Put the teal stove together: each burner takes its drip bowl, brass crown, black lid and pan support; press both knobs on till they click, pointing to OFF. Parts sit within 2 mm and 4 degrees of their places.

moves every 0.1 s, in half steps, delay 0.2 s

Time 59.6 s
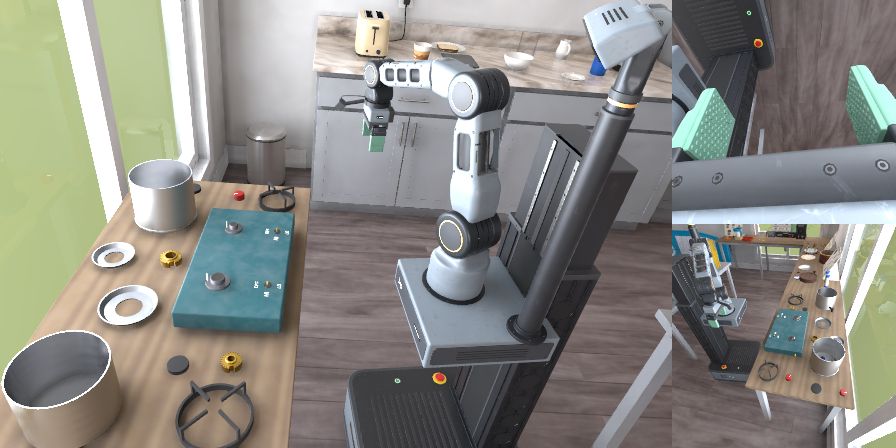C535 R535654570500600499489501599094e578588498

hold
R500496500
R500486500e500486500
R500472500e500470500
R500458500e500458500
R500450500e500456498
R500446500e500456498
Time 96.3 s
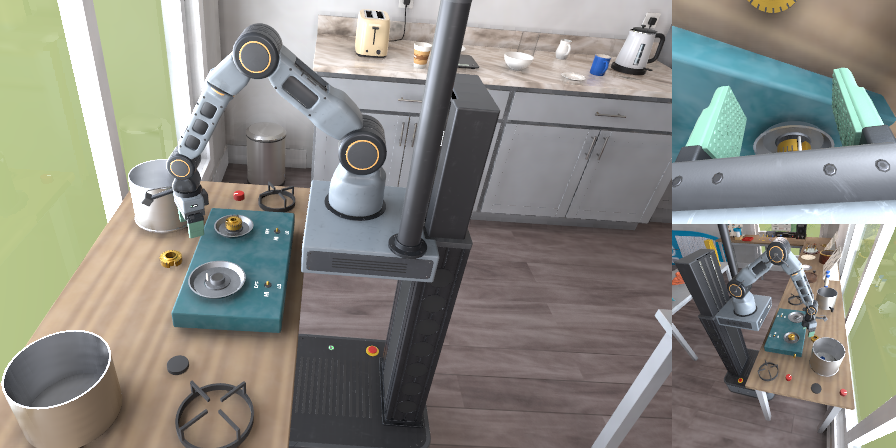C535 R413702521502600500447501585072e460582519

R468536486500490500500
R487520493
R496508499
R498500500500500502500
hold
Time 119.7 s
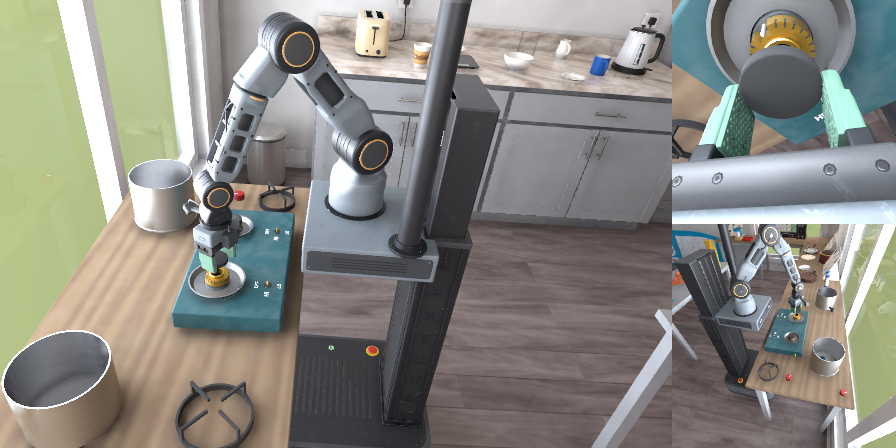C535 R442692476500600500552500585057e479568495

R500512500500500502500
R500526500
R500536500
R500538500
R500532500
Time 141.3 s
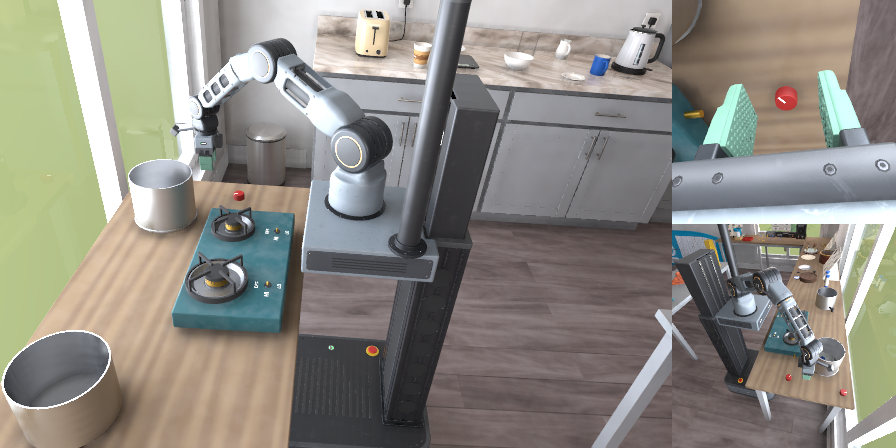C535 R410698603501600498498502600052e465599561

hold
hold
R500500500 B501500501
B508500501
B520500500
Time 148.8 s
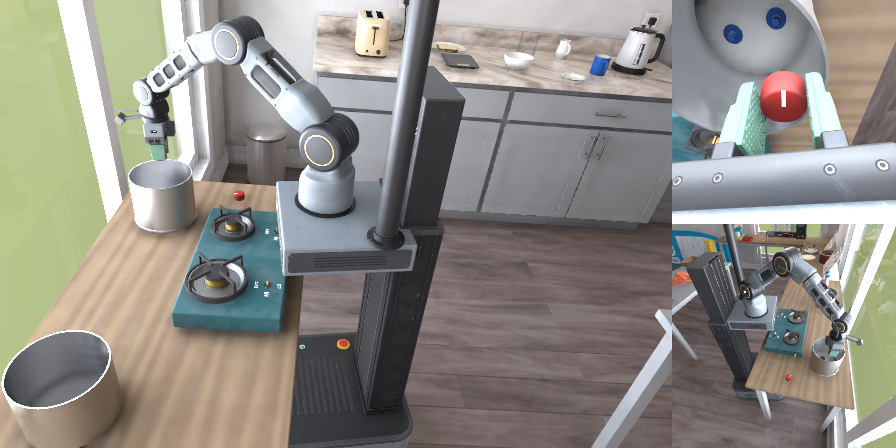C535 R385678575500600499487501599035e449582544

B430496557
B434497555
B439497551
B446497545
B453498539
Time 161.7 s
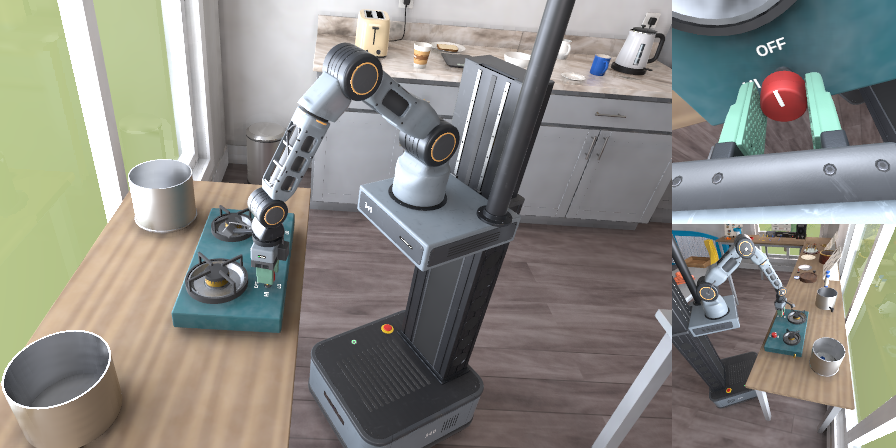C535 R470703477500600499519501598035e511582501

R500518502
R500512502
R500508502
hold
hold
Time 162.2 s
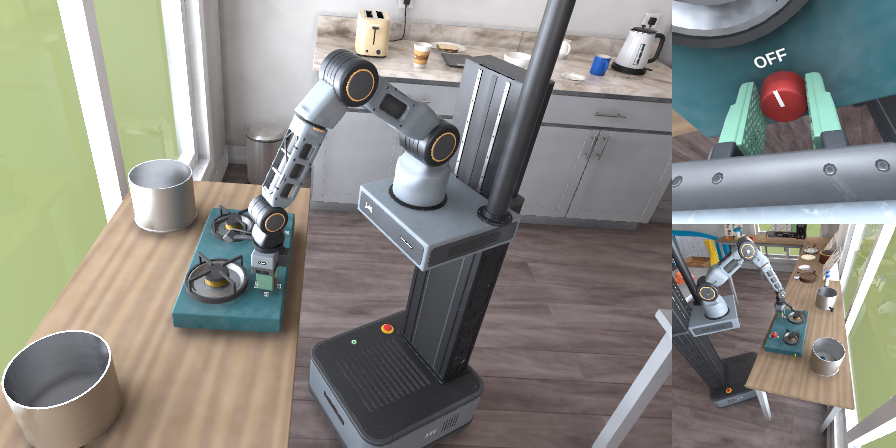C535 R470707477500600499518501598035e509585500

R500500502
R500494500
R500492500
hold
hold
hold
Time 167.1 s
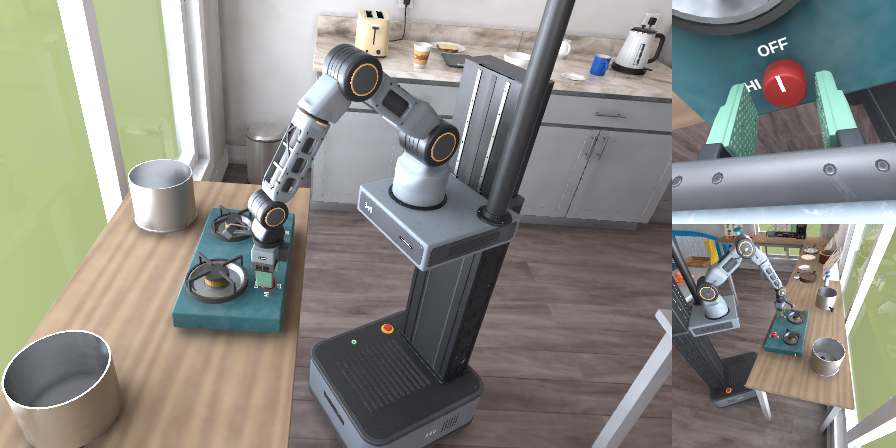C535 R470702477500600500517500599048e511582500

R500426500500500500540
R498440500500500498539
R498458500
R498476502
R500492502500500500500
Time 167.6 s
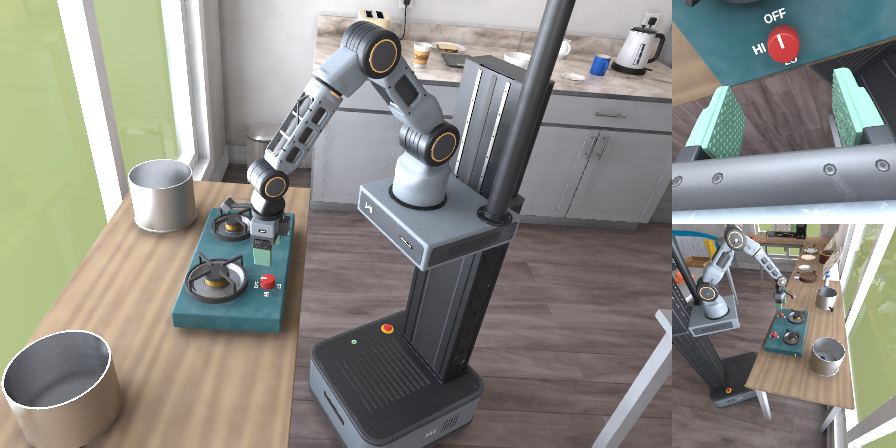C535 R470683477500600500517500599077e519571505

hold
hold
hold
hold
hold
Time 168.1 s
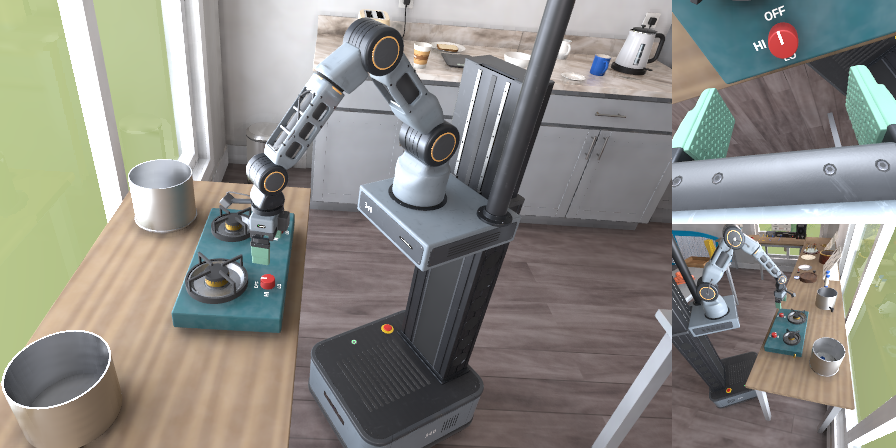C535 R470682478500600500517500599093e521570506

hold
hold
hold
hold
hold
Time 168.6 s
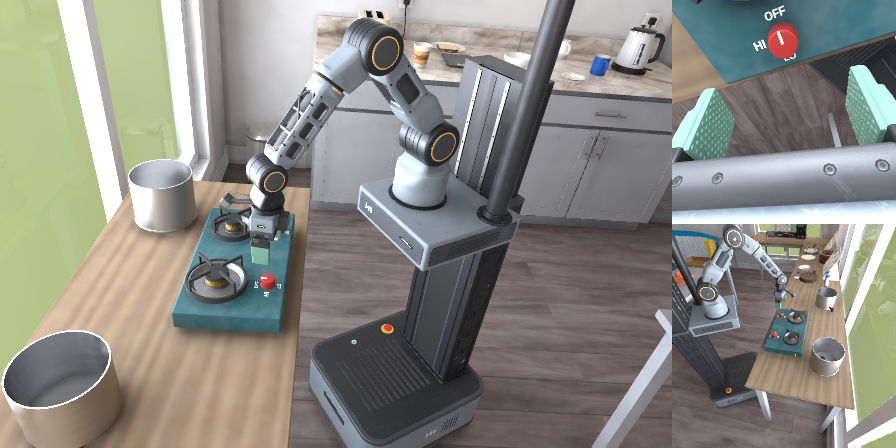C535 R470682478500600500517500599093e521570506

done
